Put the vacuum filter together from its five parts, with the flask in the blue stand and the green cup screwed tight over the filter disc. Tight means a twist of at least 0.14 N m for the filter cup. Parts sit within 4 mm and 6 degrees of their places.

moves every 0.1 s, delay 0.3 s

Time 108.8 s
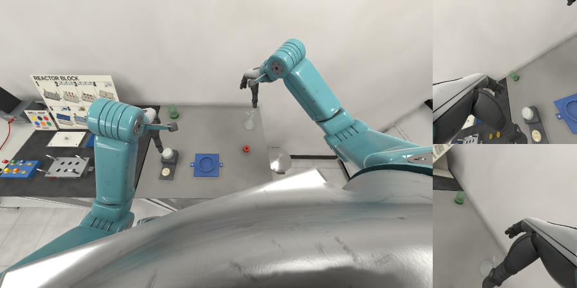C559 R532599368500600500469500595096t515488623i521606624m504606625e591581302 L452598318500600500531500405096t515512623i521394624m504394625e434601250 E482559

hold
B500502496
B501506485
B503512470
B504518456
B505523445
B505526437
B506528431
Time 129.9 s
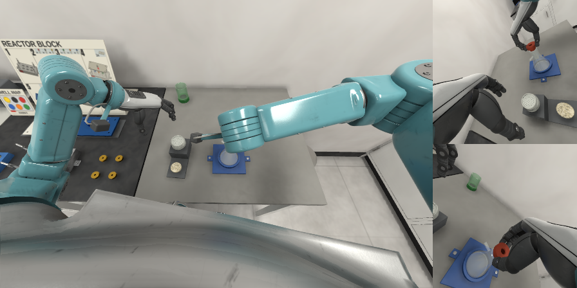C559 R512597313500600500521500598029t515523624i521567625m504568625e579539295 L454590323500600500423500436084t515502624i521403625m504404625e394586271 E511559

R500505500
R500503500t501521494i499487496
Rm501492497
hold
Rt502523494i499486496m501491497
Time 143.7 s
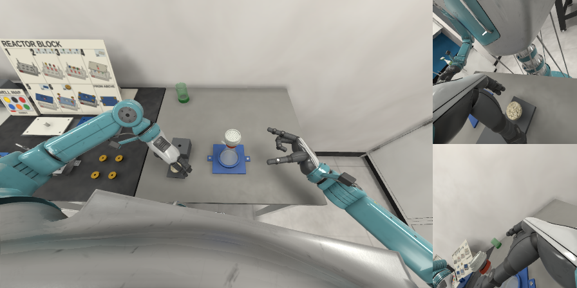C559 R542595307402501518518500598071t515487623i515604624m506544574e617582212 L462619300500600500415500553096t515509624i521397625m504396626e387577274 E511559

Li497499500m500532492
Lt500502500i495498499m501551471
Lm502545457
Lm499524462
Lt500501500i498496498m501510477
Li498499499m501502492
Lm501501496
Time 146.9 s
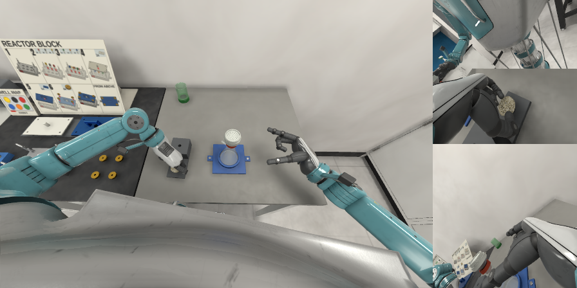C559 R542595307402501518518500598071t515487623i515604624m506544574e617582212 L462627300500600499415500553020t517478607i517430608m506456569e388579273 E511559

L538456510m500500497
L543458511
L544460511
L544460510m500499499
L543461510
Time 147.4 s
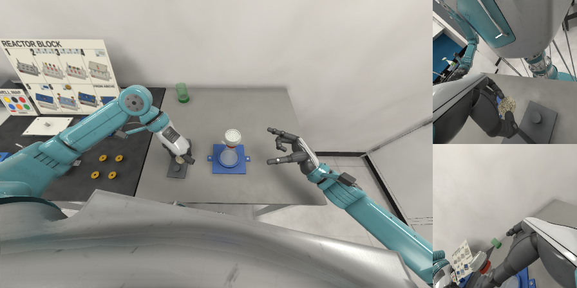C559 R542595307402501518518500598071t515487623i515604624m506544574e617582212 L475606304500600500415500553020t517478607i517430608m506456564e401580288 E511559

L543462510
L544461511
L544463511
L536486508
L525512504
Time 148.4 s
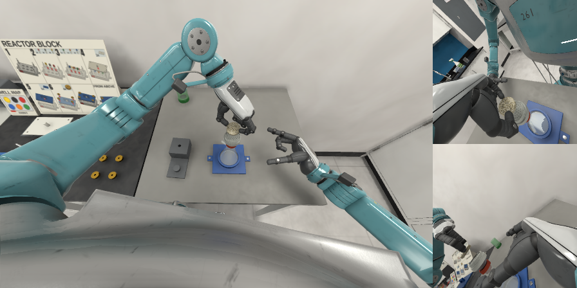C559 R542595307402501518518500598071t515487623i515604624m506544574e617582212 L513585313500600499415500553020t517478607i517430608m506455563e436573309 E511559

hold
hold
hold
hold
L500502500
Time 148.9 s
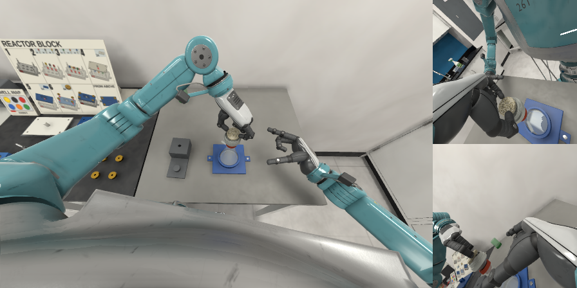C559 R542595307402501518518500598071t515487623i515604624m506544574e617582212 L513589312500600500415500553020t517478607i517430608m506455563e435574308 E511559

L500504500
L500506500
L500506500
hold
L500502500
L500500500
hold
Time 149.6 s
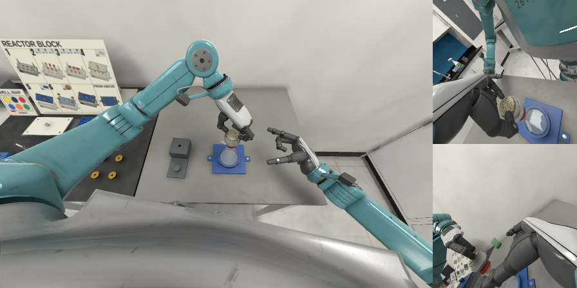C559 R542595307402501518518500598071t515487623i515604624m506544574e617582212 L513590313500600500415500553020t517478607i517430608m506455563e435575307 E511559

hold
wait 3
Rt500505501i500494501 L500500500500499500500t500497499i500504499
Rt500511501i500489501 L500500500500498500500t499500500i500501500
Rt500508501i500495500 L500500501500497500500t500501500i500499500
Rt500506500i500499499 L500499500500497500500t500502500i500498500
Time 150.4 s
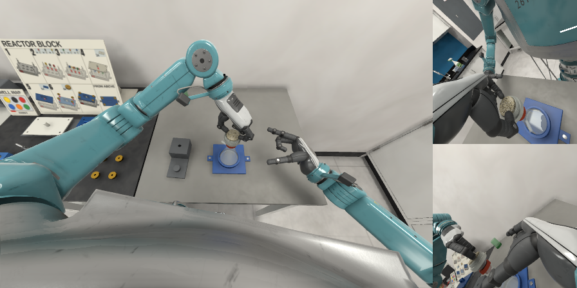C559 R542595307402501518518500598069t515489623i515602625m506544574e617582212 L513590312500600500415500552020t517478607i517430608m506455563e435575307 E511559

Rt500504501i499500500 L500498500500498500500t500503500i500497500
R498500500t500511501i500490501m500500498 L500494500t499507502i499492500m500501505
R486500503t500504500i500496500m501500500 L499481502i499493501m500500506
R474501506t500508500i500493500m500500498 L496471507500499500500m500500506
R467500507t500495499i500504499m500500501 L486478523500488500500m500500506
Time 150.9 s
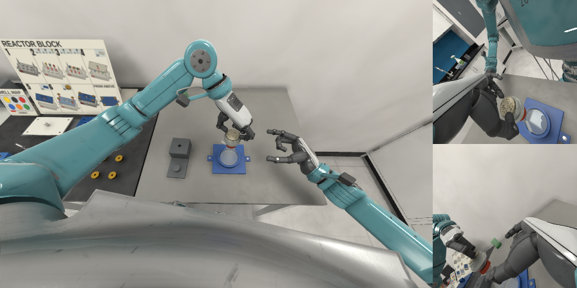C559 R542595307402501518518500598052t515502625i515593626m506544574e617582213 L513589313500600500413500549026t516482607i516426608m506456564e435574307 E511559

R465500507 L475492539500475500500m500501505
R464499507 L468503548500469500500
R465498506i500502500 L466508552500468500500m500500502
R469499505 L466510554500468500500
R474500504500500500500 L465510554500468500500
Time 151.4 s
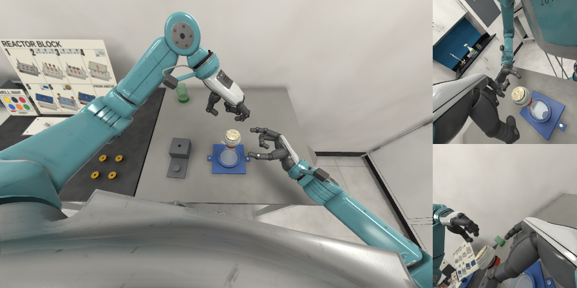C559 R525595311402500518518500598052t516501624i515593625m506544574e610590221 L504582327500600500402500521032t516486609i516421609m506457573e427570309 E511559

R484500503 L465511553501468500500
L466511553501468500500
L467511552501468500500
L467510553501468501500
L467510553501468501500
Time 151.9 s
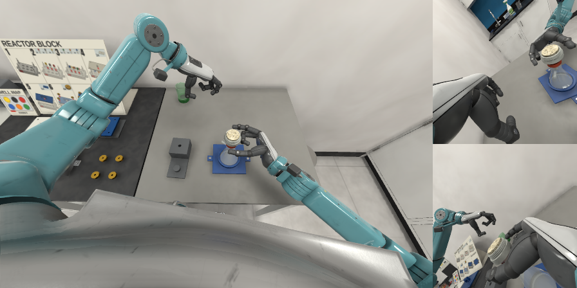C559 R514595312402500518518500598054t515500624i515594625m506544574e604595226 L485587356500600499407500462032t516486609i516421609m506456574e415569305 E511559

L467509553501468500500
L467509554501468500500
L468511553501468500500
L474516546501471501500
L480522535501476501500
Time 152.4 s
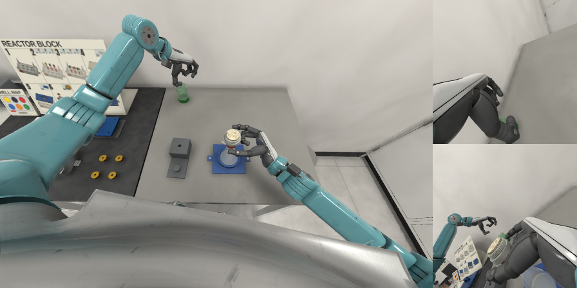C559 R514595312402500518518500598054t515500624i515594625m506544574e604595226 L466592384501600499444500417032t516486609i516421609m506456574e416567307 E511559

L489526519501484501500
L497525506501491501500
L501516500
hold
hold
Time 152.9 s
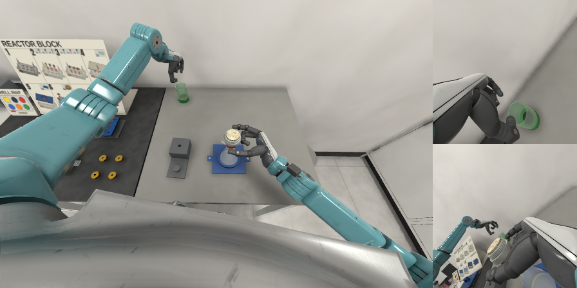C559 R514595312402500518518500598054t515500624i515594625m506544574e604595226 L457603399500600499479499402032t516486609i516421609m506456574e423566310 E511559

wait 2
Lt501501503i500497505m500500504
Lt503508511i501488513m499499520
Lt500517514i503480514m498478541
Lt499522510i504482509m498445544
Lt498517504i505487502m499447528
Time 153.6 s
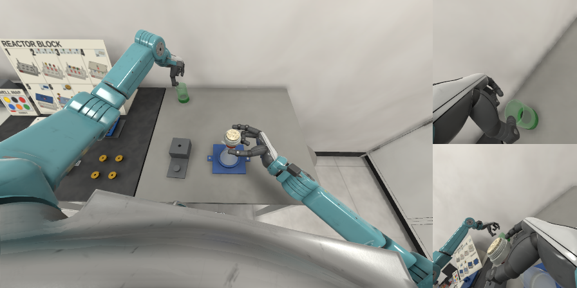C559 R514595312402500518518500598054t515500624i515594625m506544574e604595226 L457605399500600500479500402037t517488613i516415616m506457582e424567310 E511559

Lt500508500m500461507
Lt499503499m500483499
Lm500492499
Rt500504500i500497500 L500502500t499495501i500503501m500503500
R500501499t500506500i500494500 L500508501t500489501i500508501m500511500
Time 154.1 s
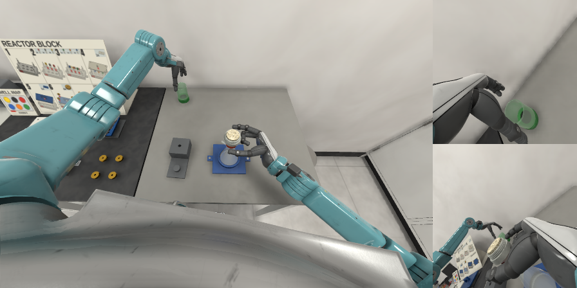C559 R514595312402500518518500598054t515500624i515594625m506544574e604595226 L457605399500600500479500402096t516511623i521394624m504397625e424567310 E511559

Rt500506500 L499516501t500484501i500512501m500512500
R500501500t500506500i500494500 L499519500t500487500m500512500
Rt500506500i500494500 L499519499t500488500i500505498m500512500
Rt500505500i500494500 L500515499t500487500i500507499m500512500
Rt500505500i500495500 L501511500t500488500i500511500m500512500
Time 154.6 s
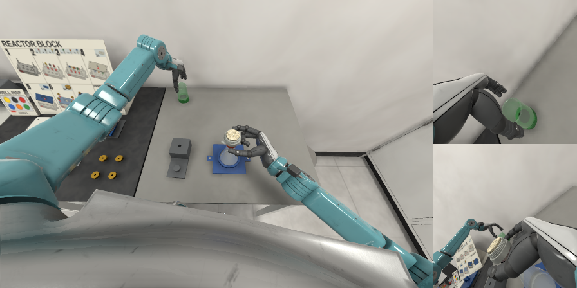C559 R514595312402500518518500598044t515507624i515587625m506544574e604595226 L457610399500600500479500402073t515496624i521407626m504408625e424568309 E511559

Rt500504500i500495500 L500506500t500496500i500512500m500510500
Rt500504500i500495500 L500503499t500504500i500512500m500499500
Rt500504500i500499500 Lt501495500i500501500m500501500
Rt500502500i500497500 Lt501485498i500501500m500503499
Rt500509499i501490499m500500498 Lt502478496i499504499m500506498
